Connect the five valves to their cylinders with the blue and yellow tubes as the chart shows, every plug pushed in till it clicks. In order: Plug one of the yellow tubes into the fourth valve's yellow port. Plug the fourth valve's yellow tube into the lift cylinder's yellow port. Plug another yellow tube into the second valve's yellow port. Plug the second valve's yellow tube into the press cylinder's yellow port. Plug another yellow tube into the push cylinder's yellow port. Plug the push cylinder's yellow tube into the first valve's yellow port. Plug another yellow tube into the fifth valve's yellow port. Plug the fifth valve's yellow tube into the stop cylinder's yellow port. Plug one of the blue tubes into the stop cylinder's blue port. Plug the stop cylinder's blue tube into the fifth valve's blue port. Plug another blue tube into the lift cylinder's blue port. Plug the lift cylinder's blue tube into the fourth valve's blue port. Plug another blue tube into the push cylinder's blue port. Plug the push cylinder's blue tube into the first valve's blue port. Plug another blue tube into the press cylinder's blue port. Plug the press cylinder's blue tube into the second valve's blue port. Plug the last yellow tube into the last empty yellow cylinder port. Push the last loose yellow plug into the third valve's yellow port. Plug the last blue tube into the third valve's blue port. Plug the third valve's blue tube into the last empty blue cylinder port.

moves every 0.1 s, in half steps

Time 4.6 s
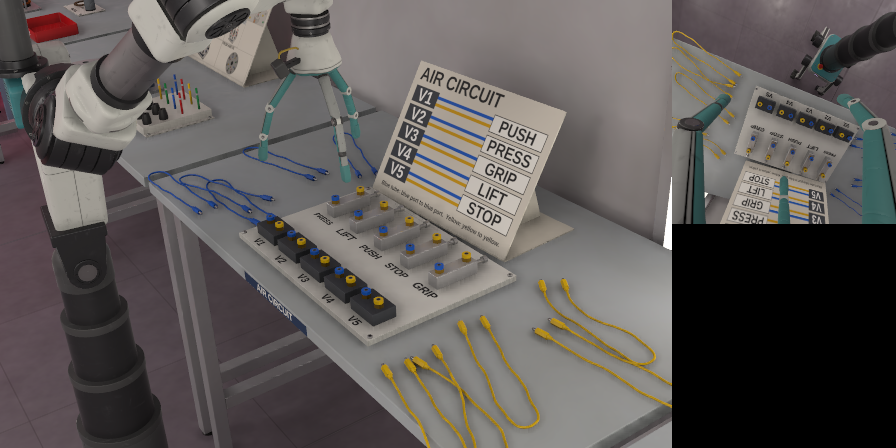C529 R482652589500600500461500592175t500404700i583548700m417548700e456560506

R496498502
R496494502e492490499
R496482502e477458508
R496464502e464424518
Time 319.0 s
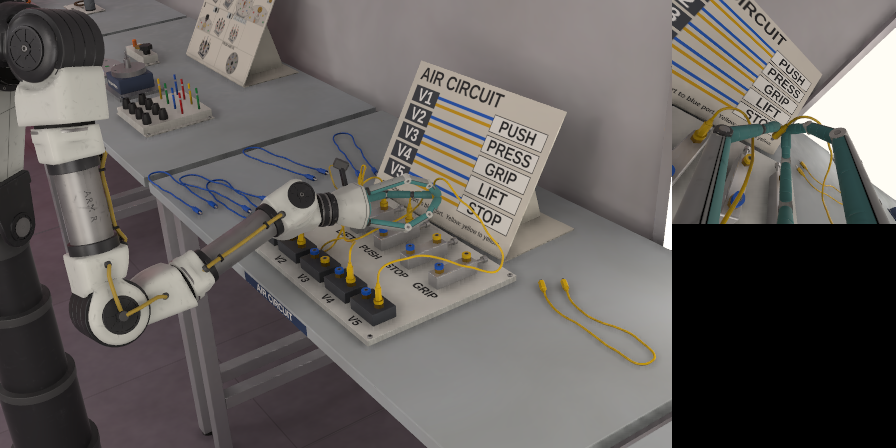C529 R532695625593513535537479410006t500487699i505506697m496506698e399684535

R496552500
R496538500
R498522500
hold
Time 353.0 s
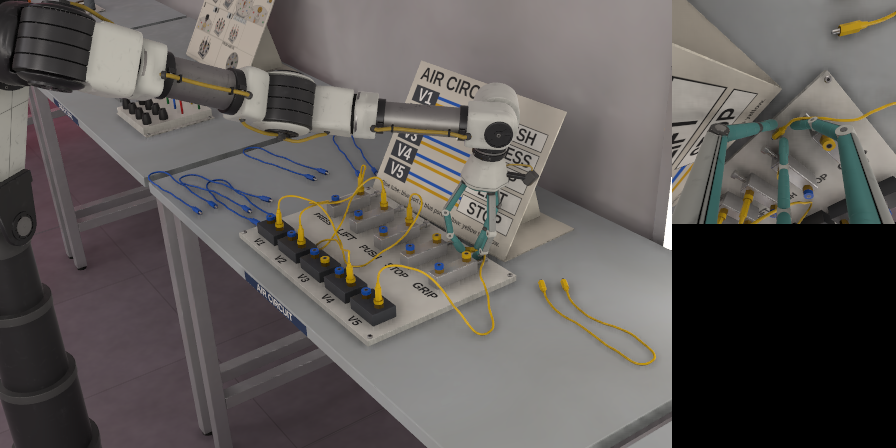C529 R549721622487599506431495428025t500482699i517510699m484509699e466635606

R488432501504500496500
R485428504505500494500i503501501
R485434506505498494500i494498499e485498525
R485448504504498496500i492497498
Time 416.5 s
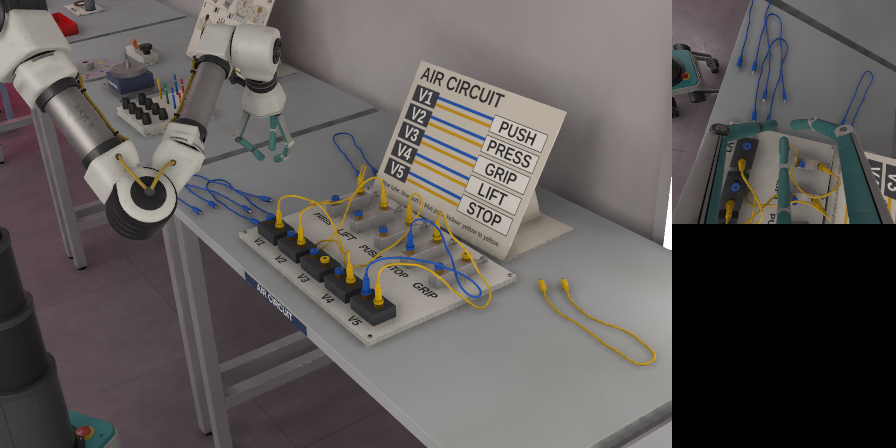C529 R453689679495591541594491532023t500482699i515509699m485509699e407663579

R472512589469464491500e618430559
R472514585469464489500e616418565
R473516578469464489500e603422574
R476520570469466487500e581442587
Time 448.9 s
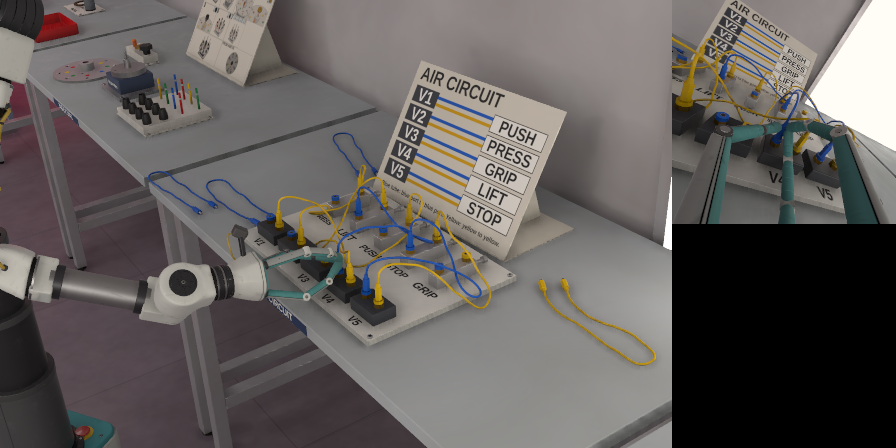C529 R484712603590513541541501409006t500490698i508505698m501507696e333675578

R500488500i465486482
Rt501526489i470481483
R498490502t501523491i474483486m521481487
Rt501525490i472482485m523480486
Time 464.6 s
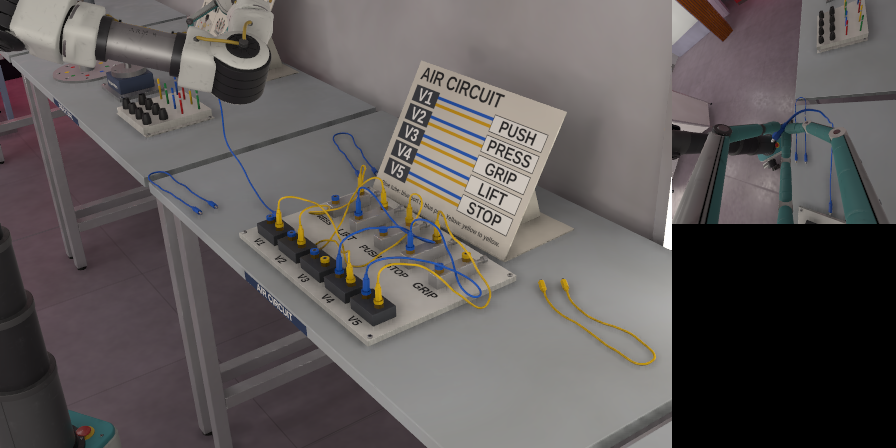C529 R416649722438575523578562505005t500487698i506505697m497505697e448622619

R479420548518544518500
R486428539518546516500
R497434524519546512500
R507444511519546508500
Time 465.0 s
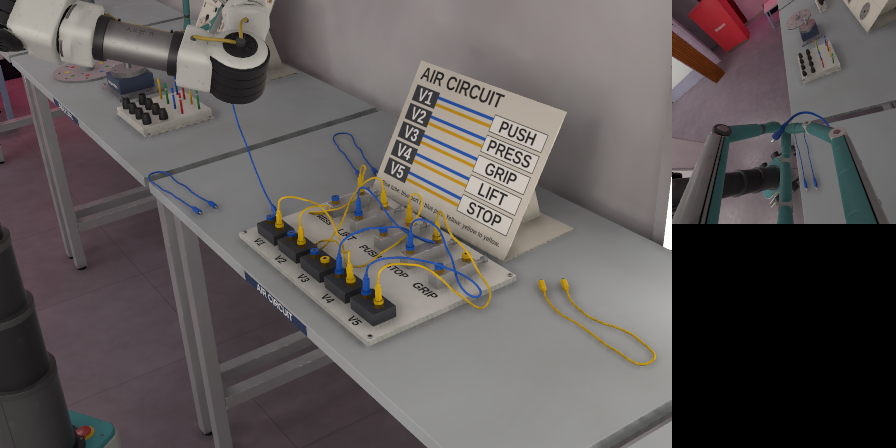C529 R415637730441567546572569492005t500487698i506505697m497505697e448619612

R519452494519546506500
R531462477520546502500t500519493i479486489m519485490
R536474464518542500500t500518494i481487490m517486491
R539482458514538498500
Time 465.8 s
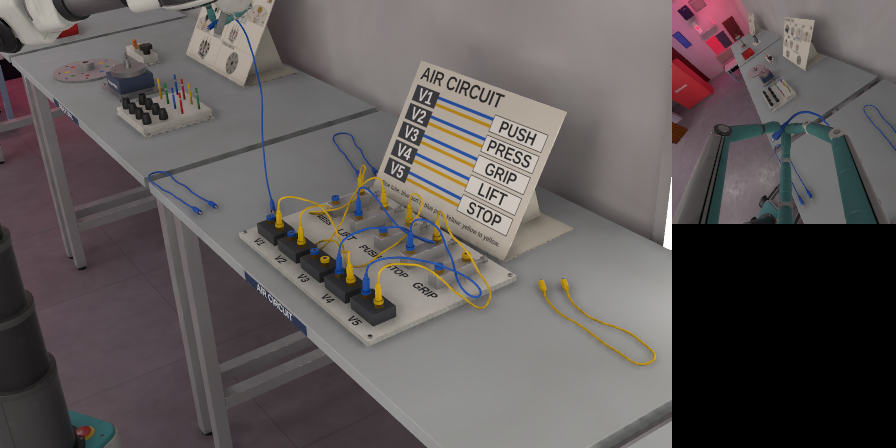C529 R432631718472557578566570473005t500487698i505505697m497505697e439570576

R594518394514546483500t500520492i478486488m520484489
R594524394510542481500t500523491i475484486m523483487
R592530396508538481500t500526489i472482483m527481484
R588534397506536479500i471482483
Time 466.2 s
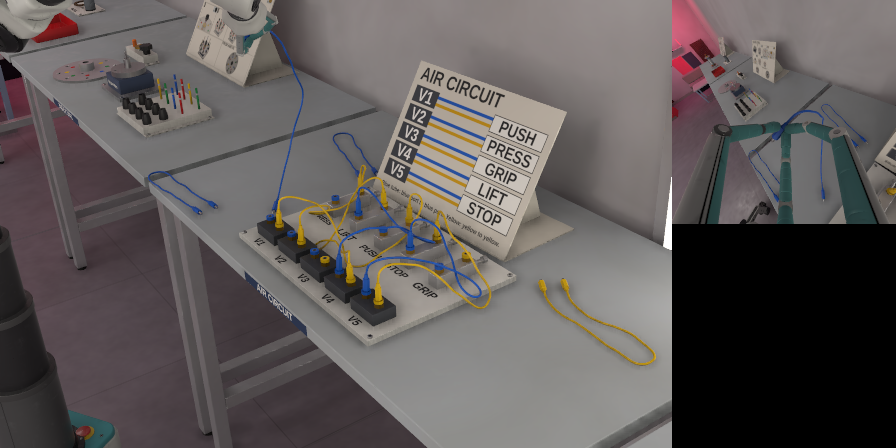C529 R449636701497553585565565462004t500488698i505504697m497505697e426553565

R586538397507534477500
R582542398505532476500t500521492i477485487m521483488
R582544398503532474500t500517494i481487490m517486491
R581548400501530474500
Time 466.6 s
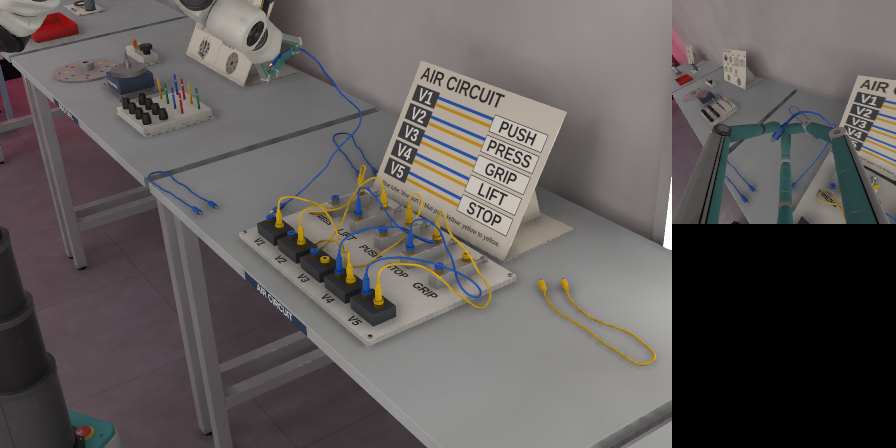C529 R465643684519549585565558452005t500488698i505505697m497505697e418548560

R581550400499530472500t500518494m518486490
R579554402499530472500m517486491
R579558402497530470500t500520493i478486489m520485489
R577562404496528467500t500518494i482488491m517486491
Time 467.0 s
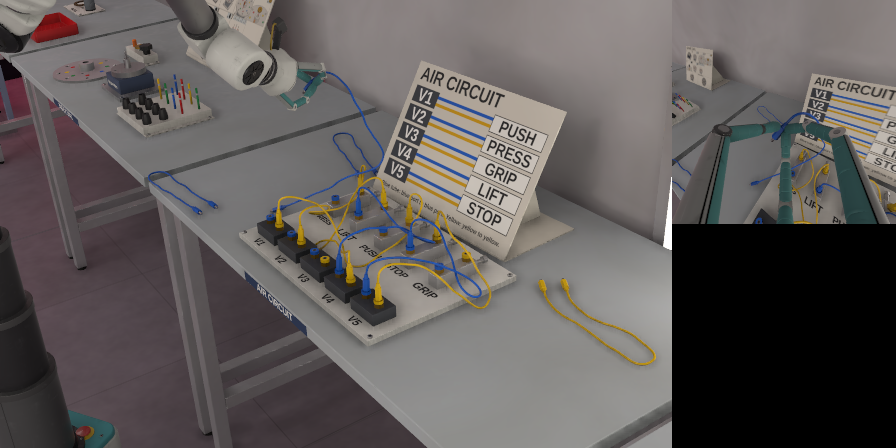C529 R480652668540545580565547441004t500487698i505504697m497505697e418547561

R575566406494528465500t500520492i479487489m520485489
R573572407492526463500t500518494i482488491m517486491
R570576411490526461500t500519493i481488490m518486490
R566578417489526458500
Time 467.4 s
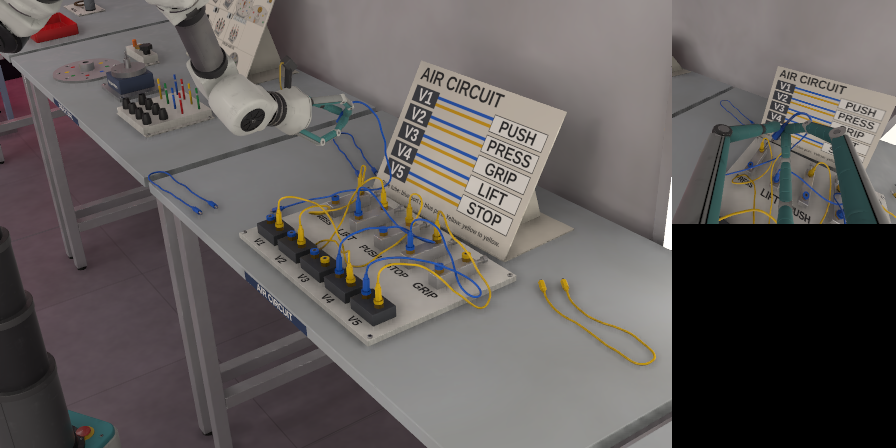C529 R494663652560537571564531430005t500487698i505505697m497505697e424553563

R559580424487524456500t500522492i477485488m522484488
R550580433485522456500t500524490i474483485m525482485
R540580444483520456500t500525490i473483485m526481485
R531580455481518456500t500524490i474484485m525482485
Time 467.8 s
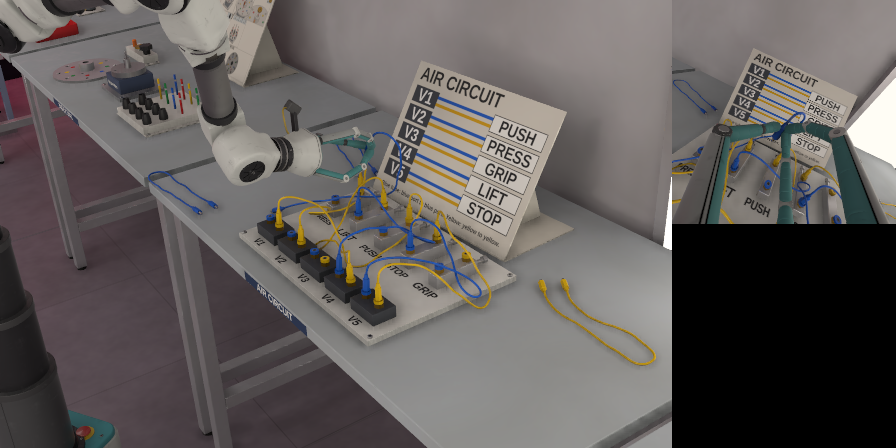C529 R503676641575526561561510421004t500488698i505504697m497505697e433567567

R522578466481516456500t500525490i473483485m526481485
R515576477480514460500t500522491i476485487m522483487
R506576487482512466500t500517494i482488491m517486491
R501580494487508476500
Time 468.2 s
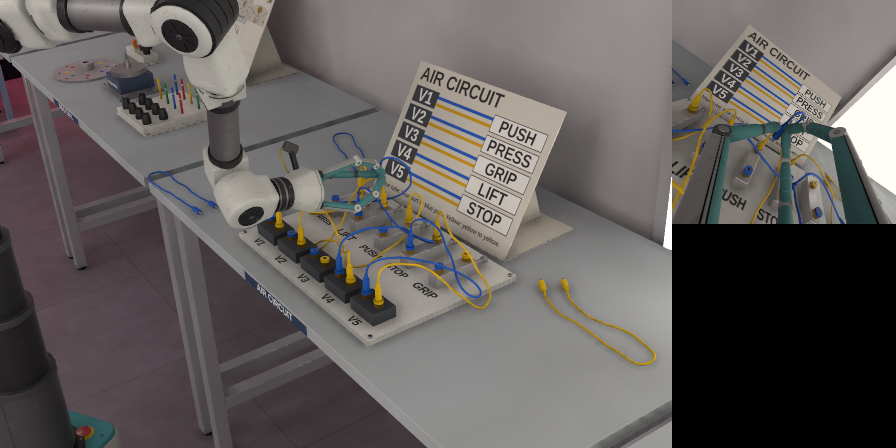C529 R507688636583515553555488417004t500487698i505505697m497505697e440586574

R496582498t500518494
R496576500
R498564500
R496548500
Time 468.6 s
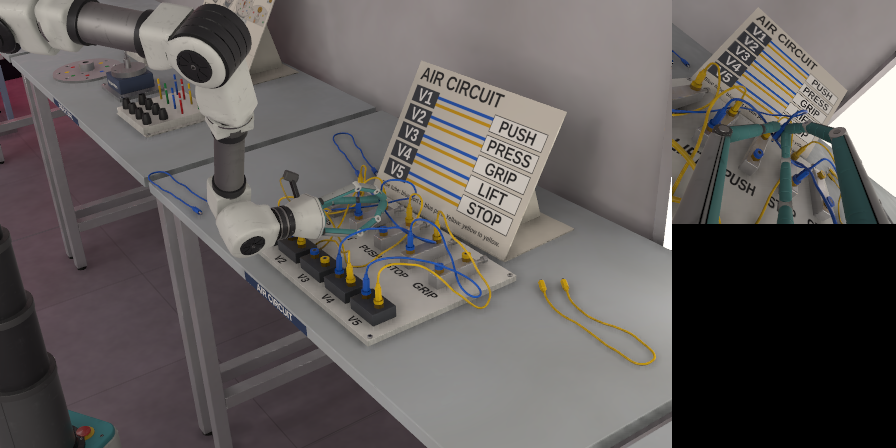C529 R507700636585513552553485417005t500487698i505504697m497505697e443599579

R496532500
R496516500
hold
R498500500
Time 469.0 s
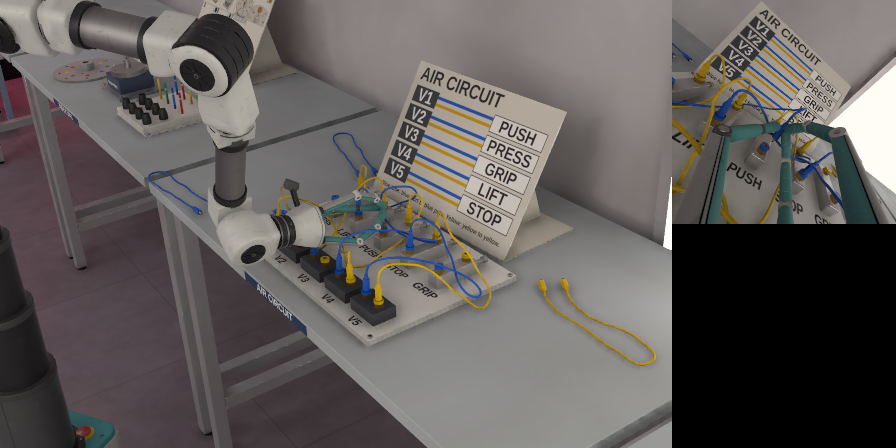C529 R507704636585513552553485417005t500487698i505504697m497505697e443603581

hold
hold
hold
hold
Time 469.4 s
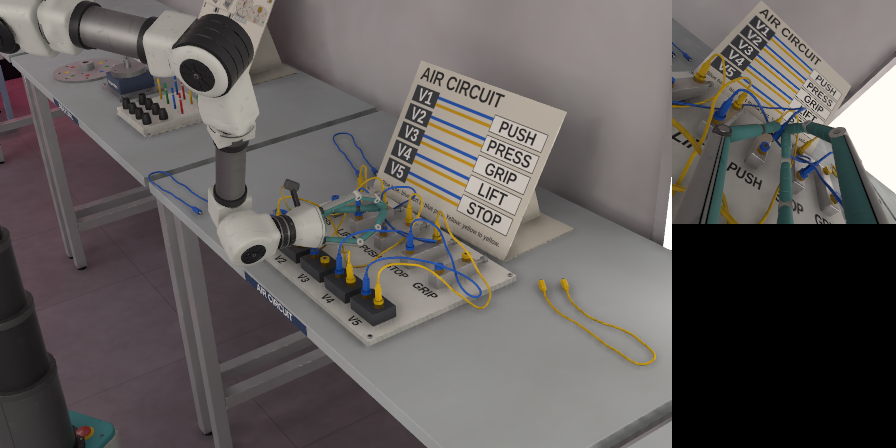C529 R507704636585513552553485417005t500487698i505504697m497505697e443603581

hold
R498496502
hold
hold
R498496500
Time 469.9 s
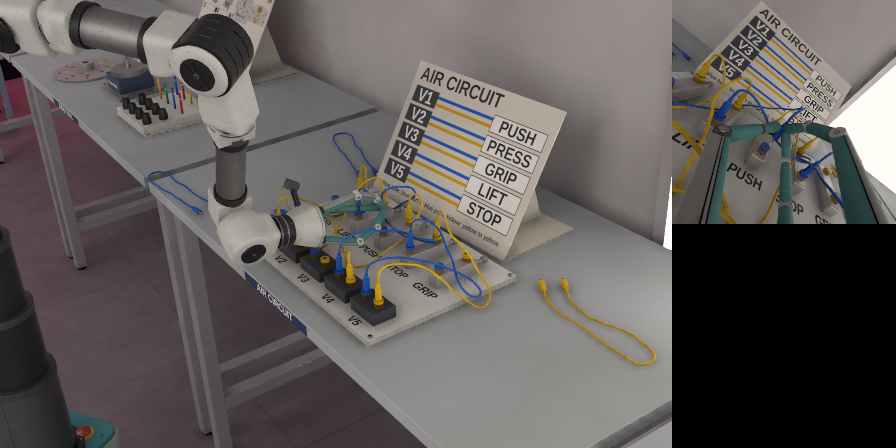C529 R507704636585513552553485417005t500487698i505504697m497505697e443603581

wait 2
R496498500502500500500
R496502498506500503500
R494506497508500505500
R494508497509500507500
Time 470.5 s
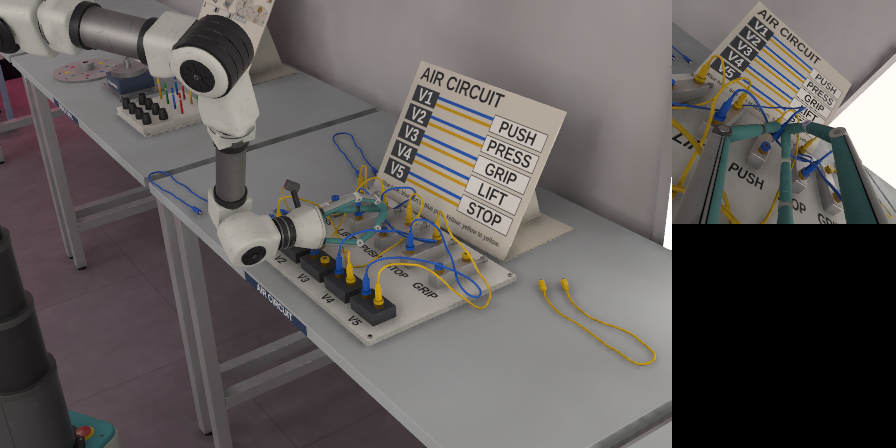C529 R507705636584513552553488416005t500487698i505504697m497505697e443604581

R492510497507502507500
R492508497508502505500
R496508500
R502506502
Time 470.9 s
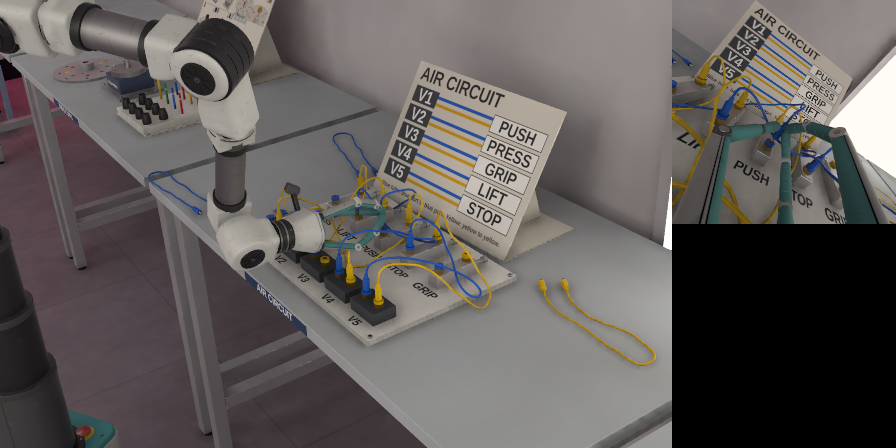C529 R506706636585513552553493415005t500487698i505504697m497505697e443605581

R506506503
R508504503
R504504500
R500504500
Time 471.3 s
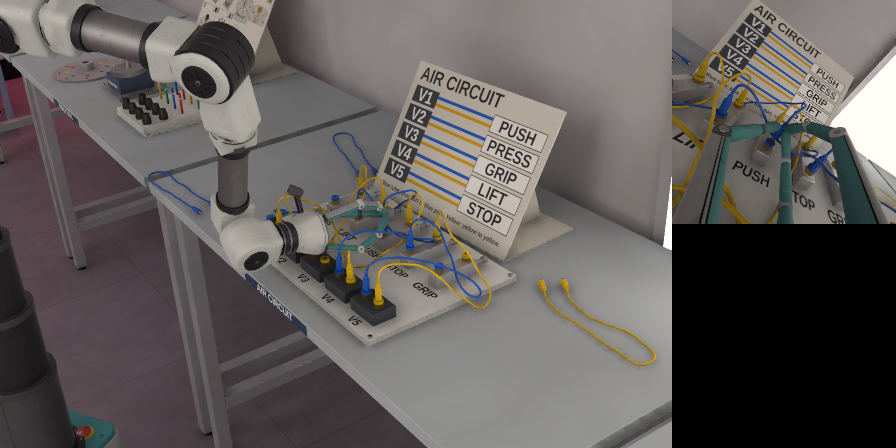C529 R508708636585513552553493415005t500487698i505504697m497505697e443607582

R496506500
R494508499
R494512499t500522491i478486488m521484488
R496514500t500525490i474484486m524482486
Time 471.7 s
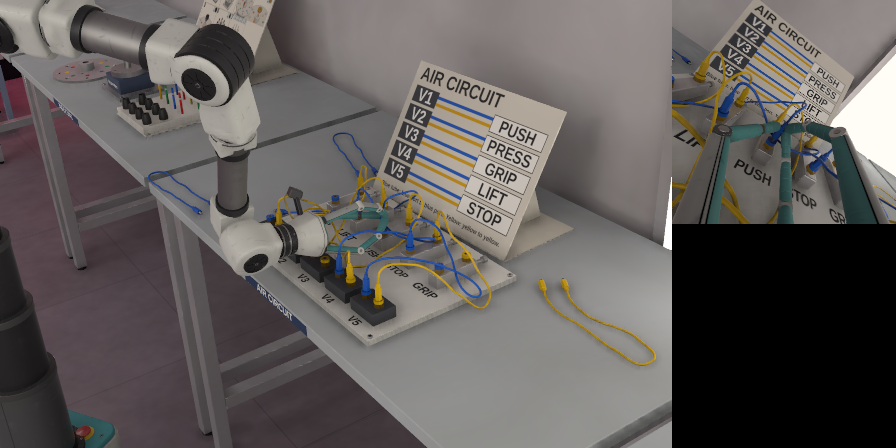C529 R507708636585513552553493415004t500488698i506505697m498505697e443608582

R496514498t500527489i471482484m527481484
R496514498
R494516497
R494516495
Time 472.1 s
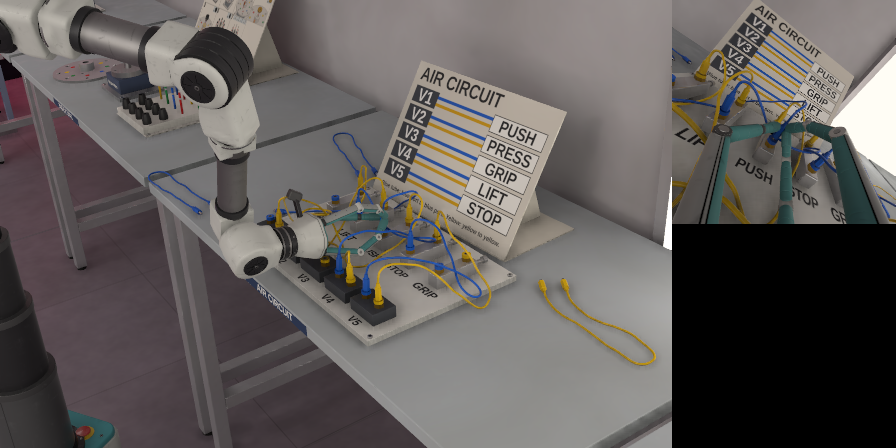C529 R507709636585512552553493415004t500488698i507504697m499505697e443609583

R496516496
R500516496
R500518498
R500518500
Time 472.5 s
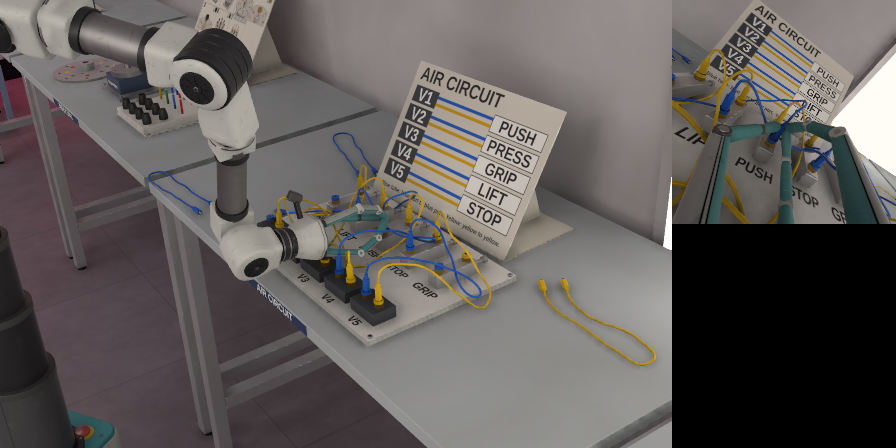C529 R507710636585511552553493415005t500487698i507504697m499505697e443610583

R498518500
R496518500
hold
R498518498
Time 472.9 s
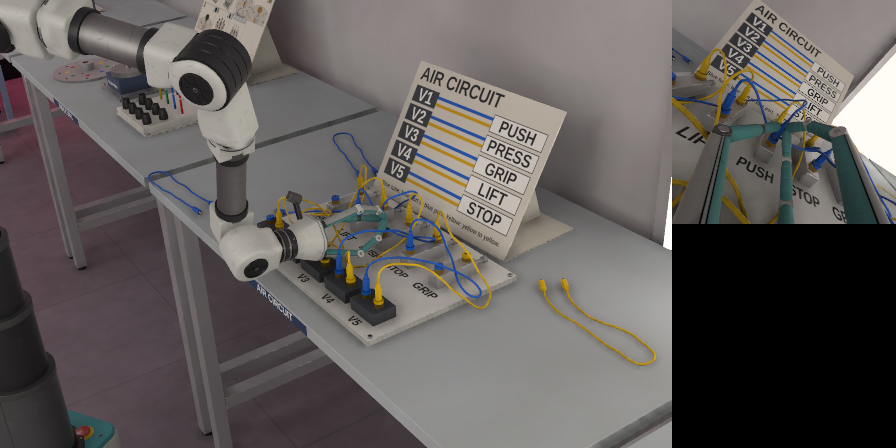C529 R507710636585511552553493415005t500488698i507504698m500505697e443611583

hold
R498516498
R498508500
R498498500
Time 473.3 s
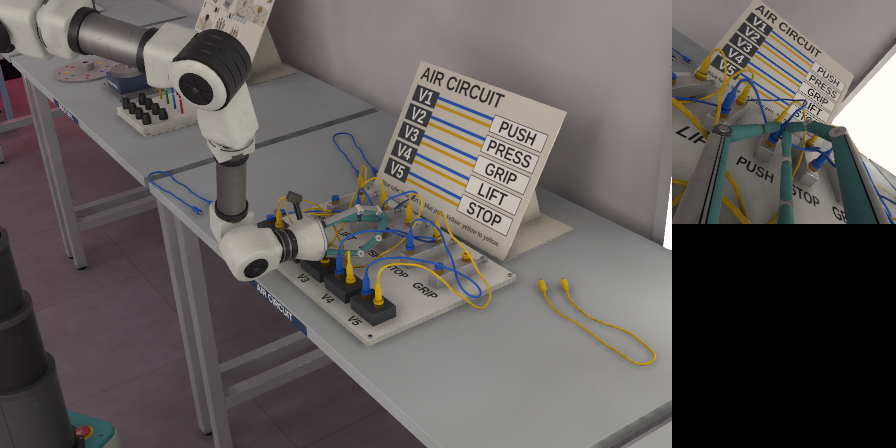C529 R507710636585512552553493415005t500488698i507504698m500505697e443611583

R498494500
R498490500
hold
hold
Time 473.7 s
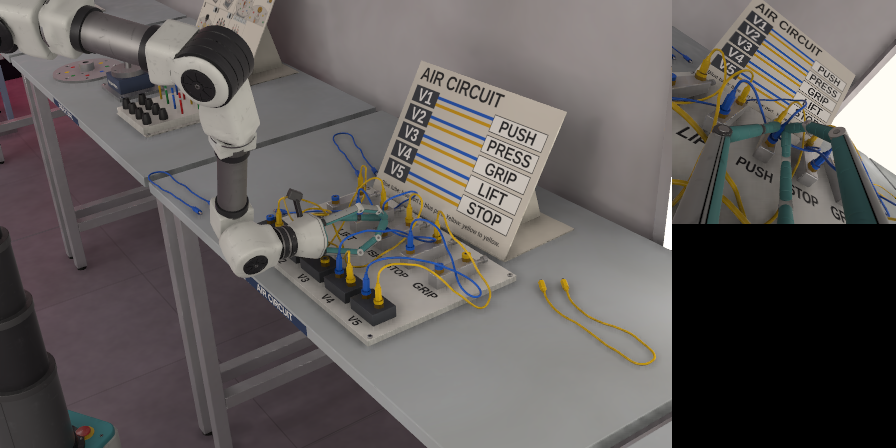C529 R507709636584513552553493415004t500488698i506504697m498505697e443609583

Rm527481483
hold
hold
Rt500524490i474484486m523483486
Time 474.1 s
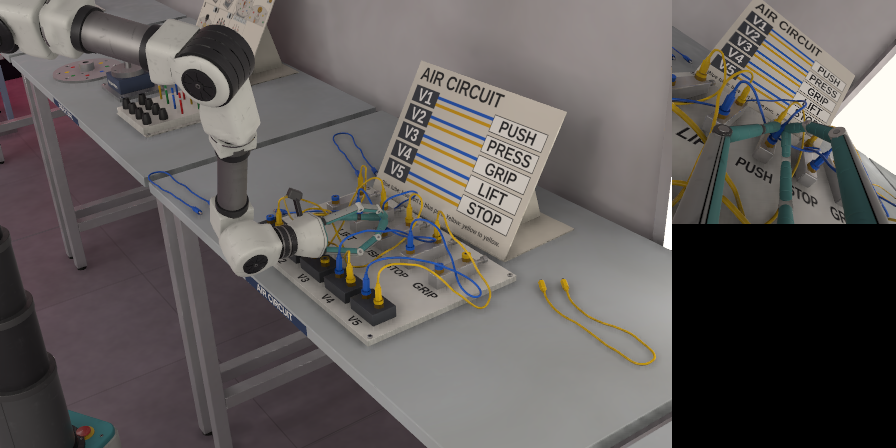C529 R507709636585513552553493415004t500488698i506504697m498505697e443608582

Rt500519493i480488490m517486490
R498500500
R498504500
R498510500
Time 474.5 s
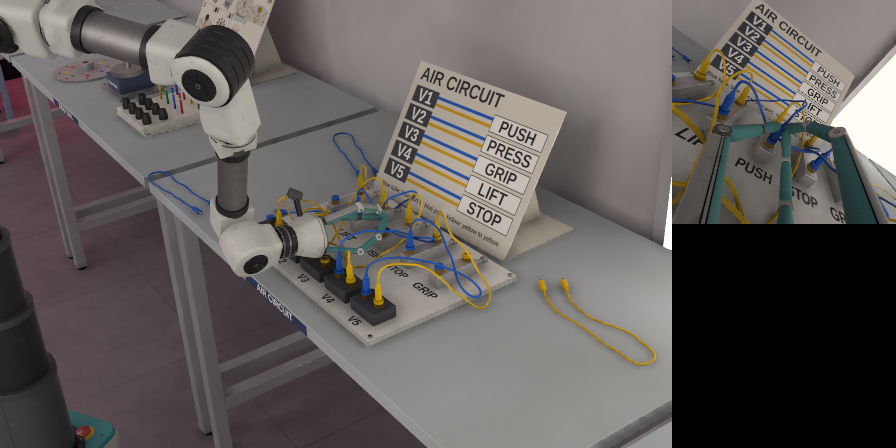C529 R507709636585513552553493415004t500487698i506504697m498505697e443608583

R496512498t500521492i478487489m519485489
R494514497t500524491i475485487m522483487
R494514495t500526489i471483484m525481484
R498516496t500527489i469482483m526480484
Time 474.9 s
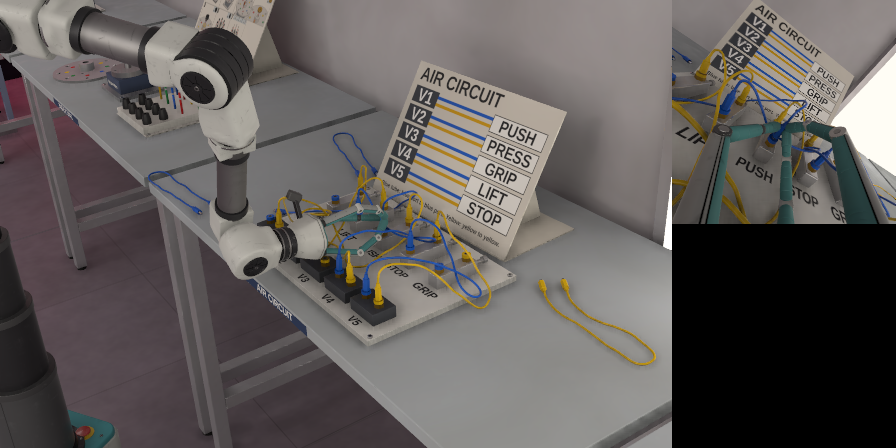C529 R507709636585512552553493415005t500488698i507504698m499505697e443610583

R500516498
R502518500
R500518502
R496518502
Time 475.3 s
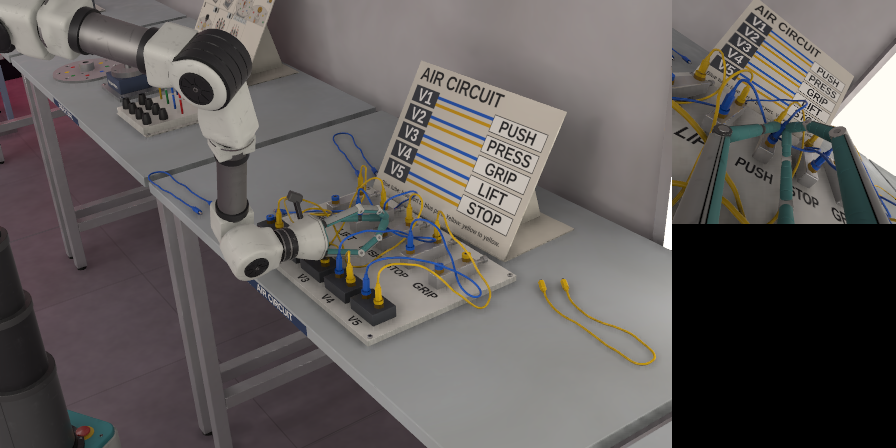C529 R507710636585511552553493415005t500488698i507504698m500505697e443610583

hold
R496518498
hold
hold
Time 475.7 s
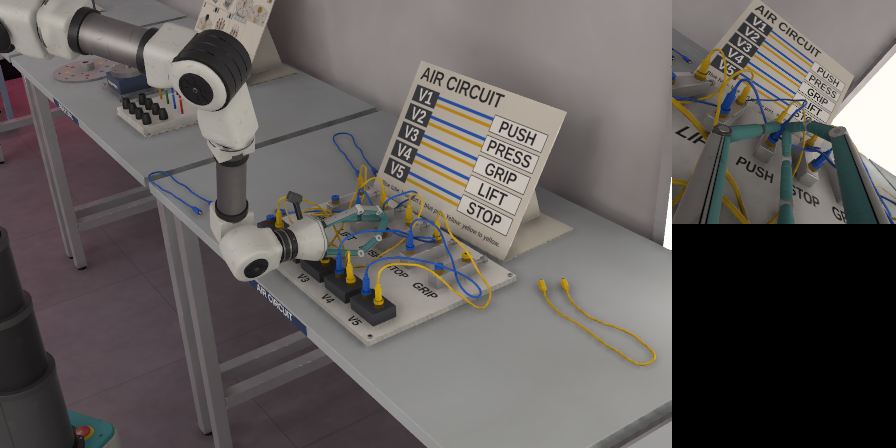C529 R507710636585511552553493415005t500488698i508504698m500505697e443611583

R498512498
R498504500
R498498500
R498492500
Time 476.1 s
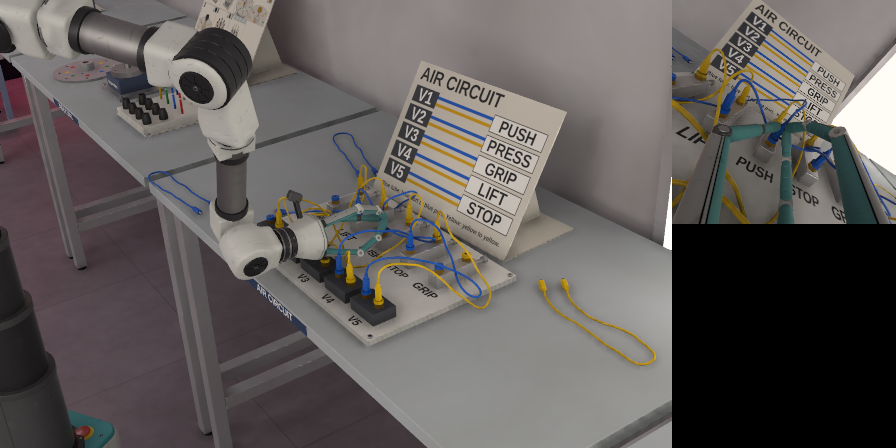C529 R507710636585512552553493415004t500488698i507504698m499505697e443610583

R498492500
R498492500
hold
Rm527481483
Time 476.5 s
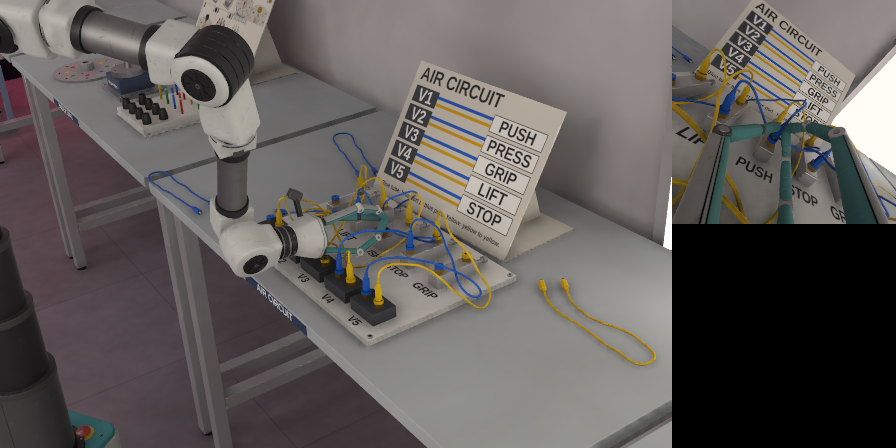C529 R507709636584513552553493415004t500488698i506504697m498505697e443608582

Rt500528489
hold
hold
R498500500
R498506500
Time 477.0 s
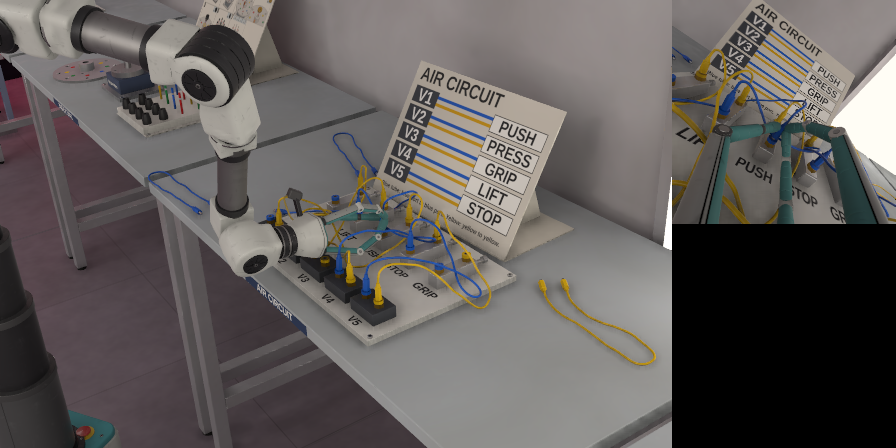C529 R507709636585513552553493415004t500488698i506504698m499505697e443608582

R498510500i470482483
R498514500
R498518500
R498520498
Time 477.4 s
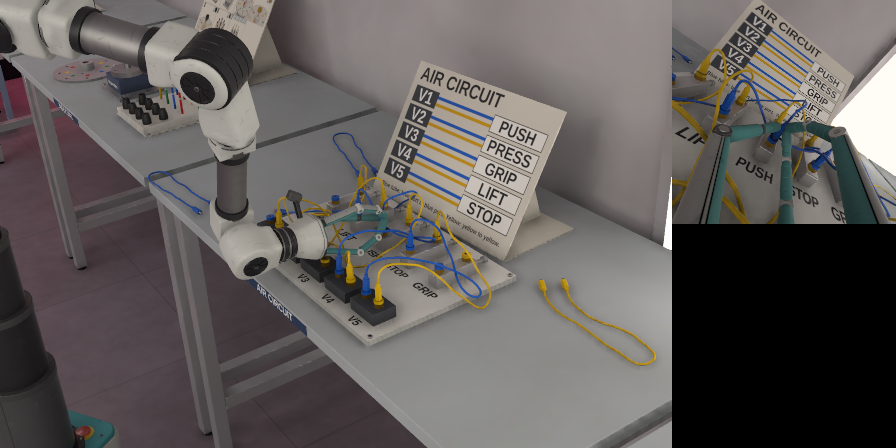C529 R507710636585512552553493415005t500488698i507504698m500505697e443610583

R498520498
hold
hold
R498510500
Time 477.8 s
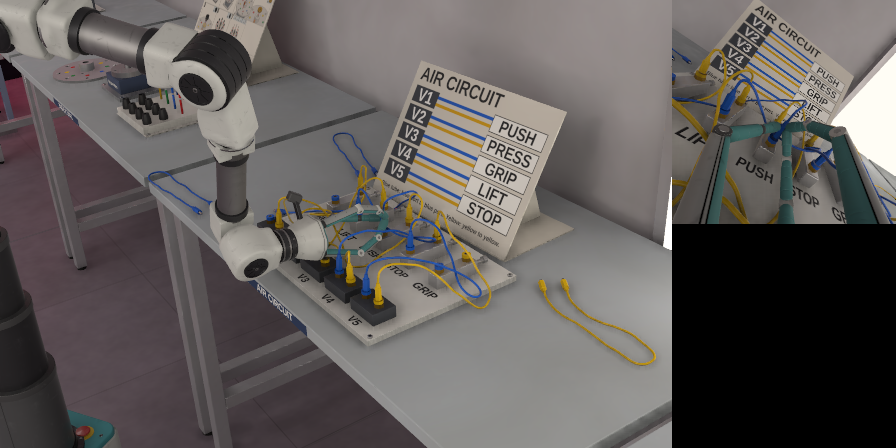C529 R507710636585511552553493415005t500488698i508504698m500505697e443611583

R498502500
R498496500
R498492500
hold
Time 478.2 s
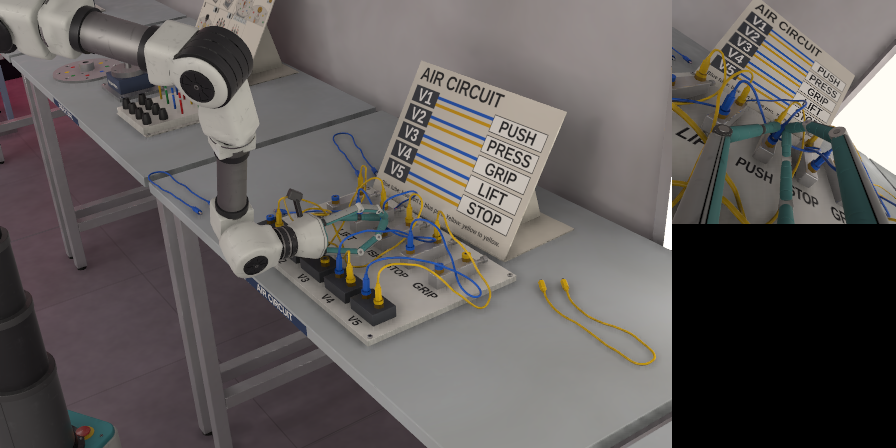C529 R507709636585513552553493415004t500488698i506504698m499505697e443609583

hold
hold
R498492500
R498488500
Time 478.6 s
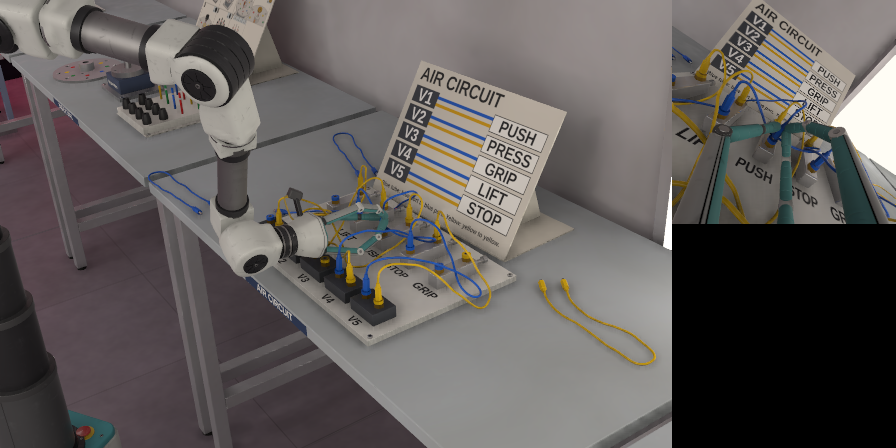C529 R507709636585513552553493415004t500488698i506504698m498505697e443608582

R498480500
R498476500
R496474500
R496478500t500520493i478487489m518485489
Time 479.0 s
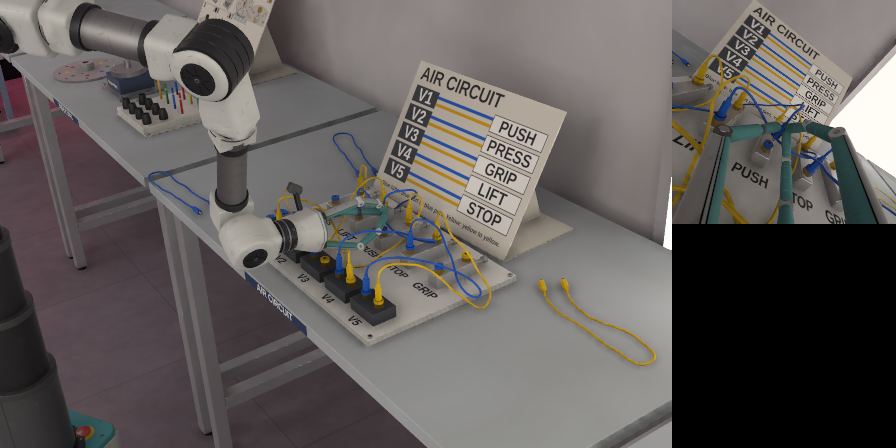C529 R507706636585513552553493415004t500488698i506504698m499505697e443606581

R496482500t500519493i480487490m517485490
R498484500
R496486500
R498488500
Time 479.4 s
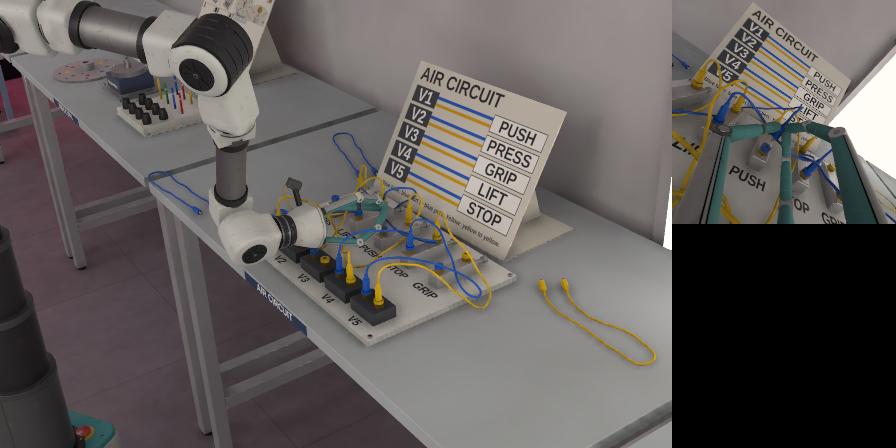C529 R507704636585513552553493415004t500488698i506504698m498505697e443603581

hold
hold
hold
R492496497
R487496494
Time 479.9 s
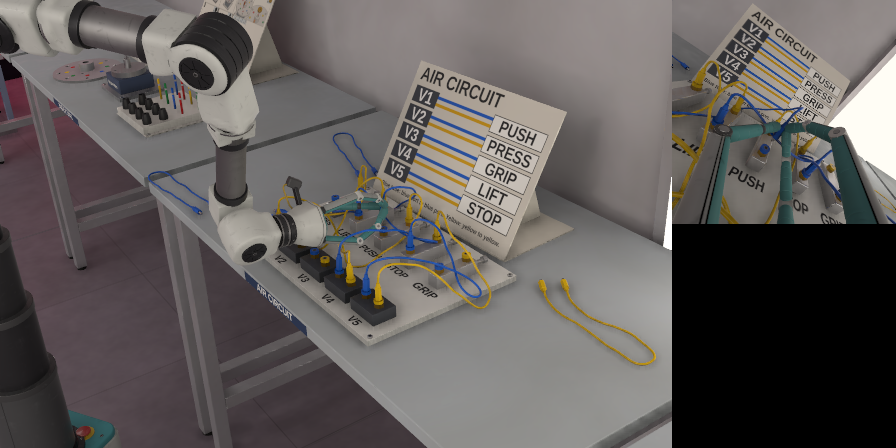C529 R507703636585513552553493415004t500488698i506504698m498505697e443603580

R481498490
R479498490
R479498490
R481498490
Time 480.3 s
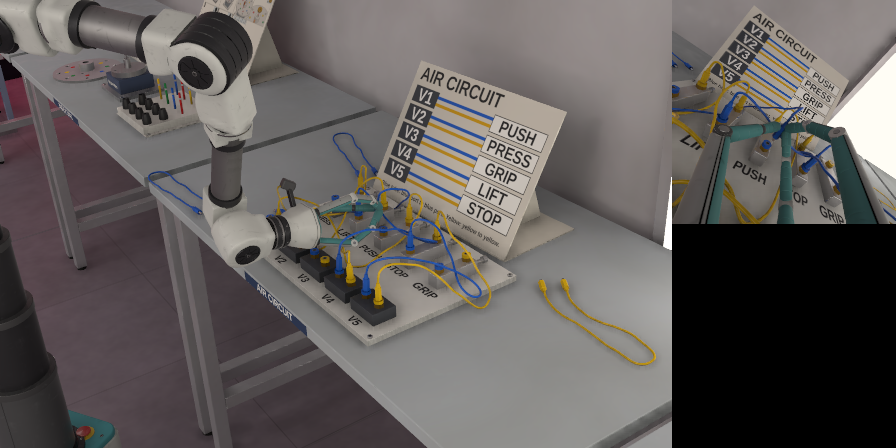C529 R504703634585513552553493415004t500488698i506504698m498505697e443602580

R485496490
R487496492
hold
hold
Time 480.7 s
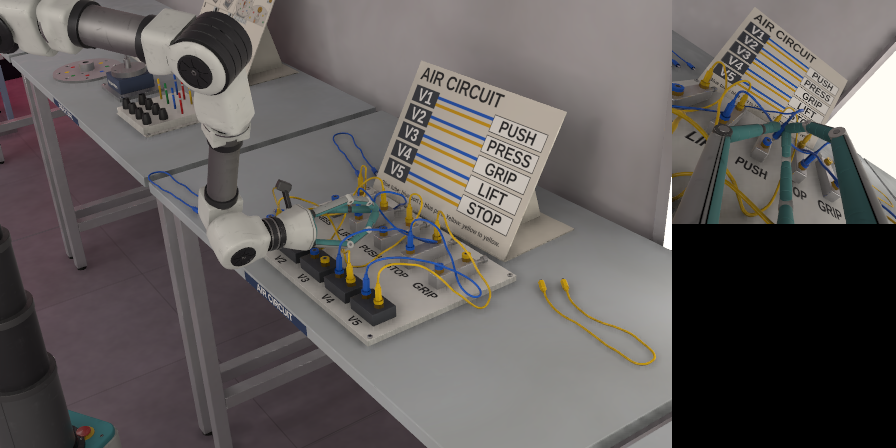C529 R503703633585513552553493415004t500488698i506504698m498505697e443602580

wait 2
R498502502
R500508502
R504514504500500502500
R505514507502500502500
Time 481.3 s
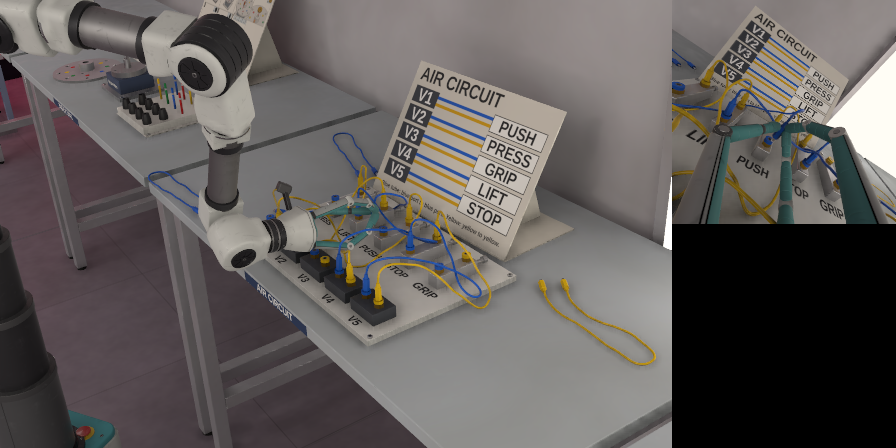C529 R503705633584513552553493415004t500488698i506504698m498505697e443603580

R507512507
R509508509
R509504509
R509500509
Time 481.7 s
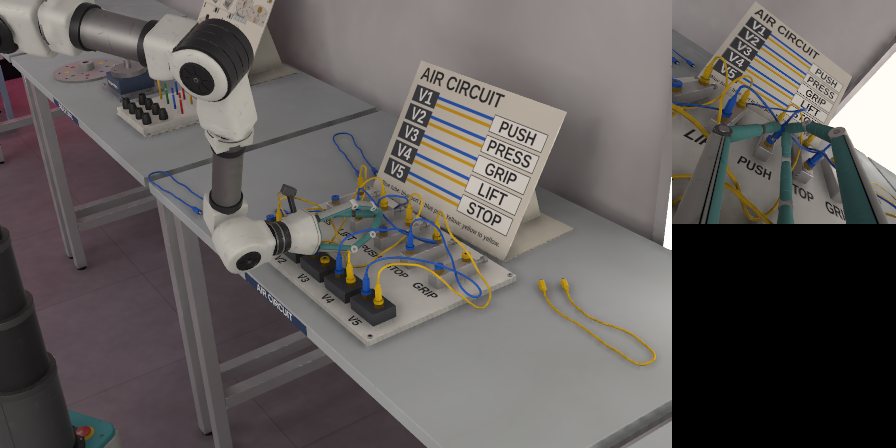C529 R505707635584514552553494415004t500488698i506504698m498505697e443605581

R507502507500500502500
R508502505
R508504505
R506504503
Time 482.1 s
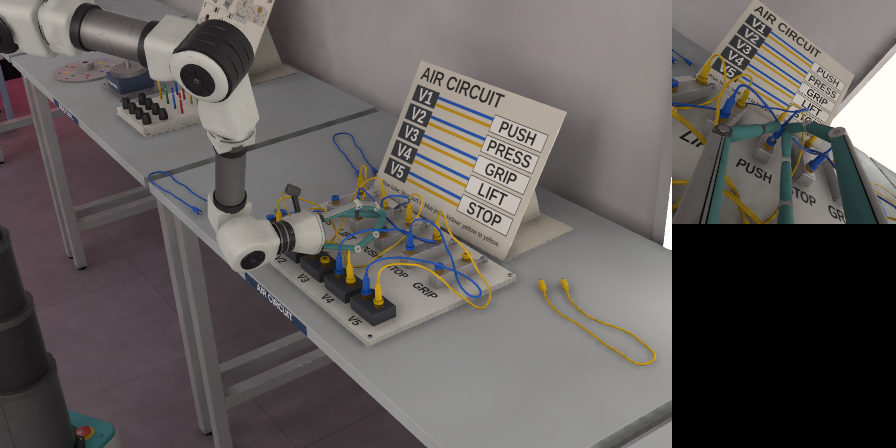C529 R506708636584514552553494415004t500488698i506504698m498505697e443606581

R502504502
R498506500
R496508500
R496510500t500522492i476485488m521484488
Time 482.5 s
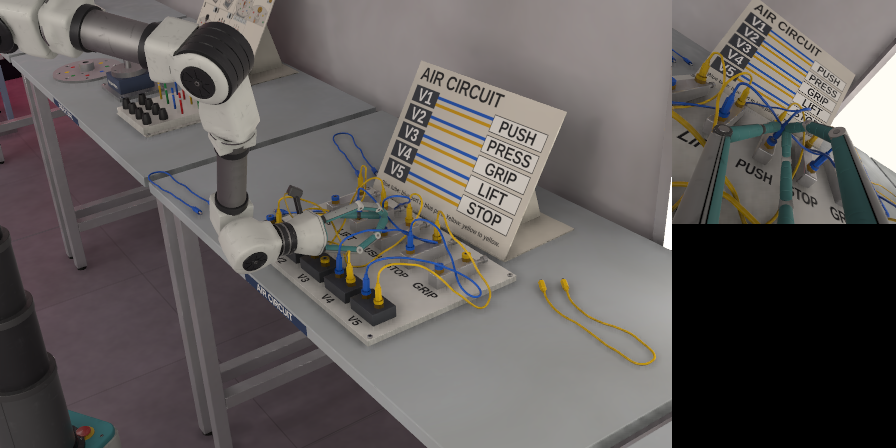C529 R507708636584514552553494415005t500488698i507504698m499505697e443607582

R496512500t500525490i472483485m524482485
R496514500t500527488i469482482m527480483
R496516498
R494516497t500527489m526480483
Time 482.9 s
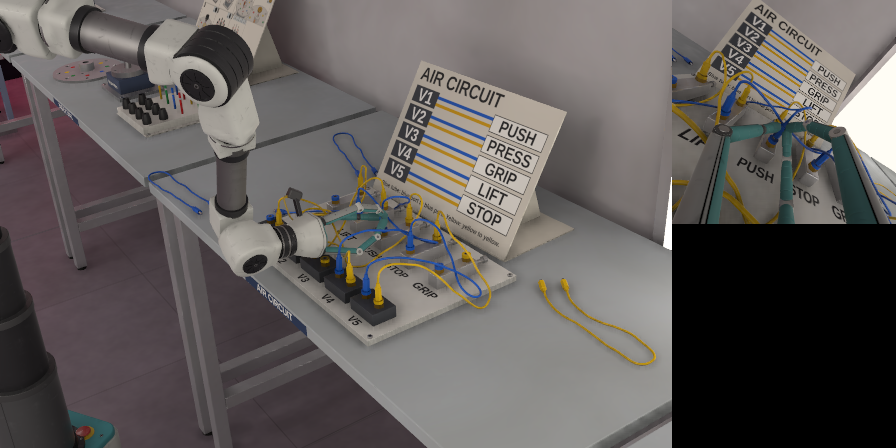C529 R507709636584513552553494415005t500489697i507505698m500506697e443608582

R494516497
R494518495
R498518496
R500518496
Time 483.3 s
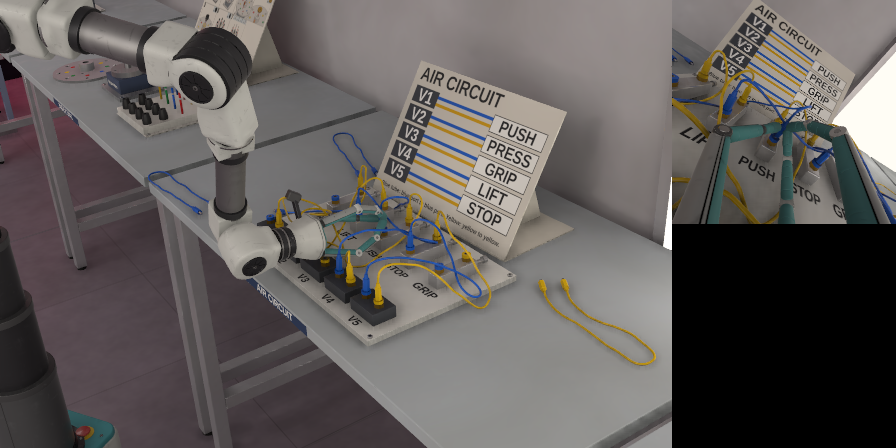C529 R506710636584513552553495415005t500489697i508505698m501506697e443610583

R500518498
R500520500
R500516500498500502500
R496514500
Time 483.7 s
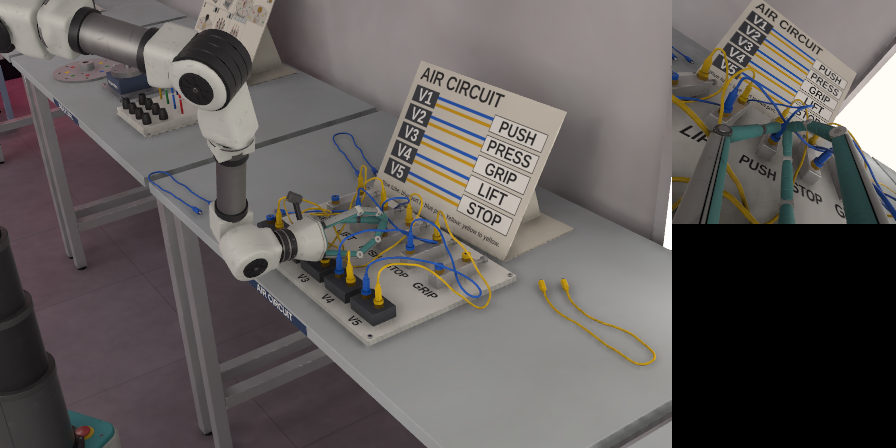C529 R507711636584513552553495416005t500489697i509505698m501506697e443611583

R496514498
hold
R496514496
hold
R496506498
R496498498
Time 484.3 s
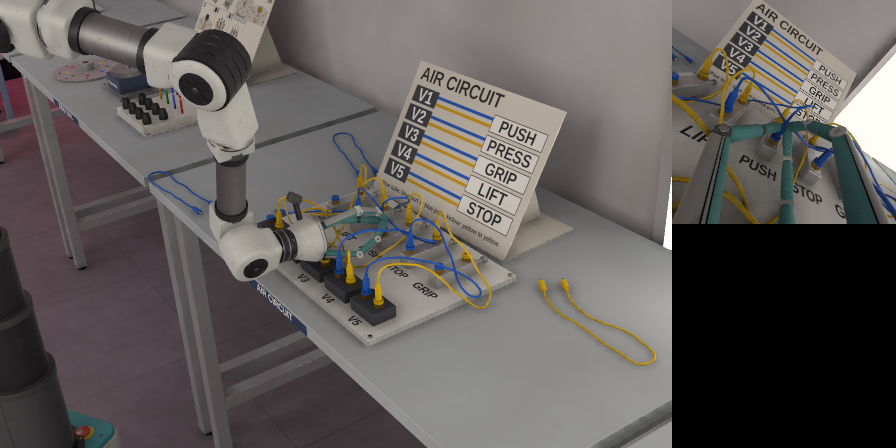C529 R506711636584513552553495416005t500489697i508505698m501506697e443611583

R496492498
R496490498
R496490498t500523491i472484485m521482486
Rt500517494i479488490m515486491
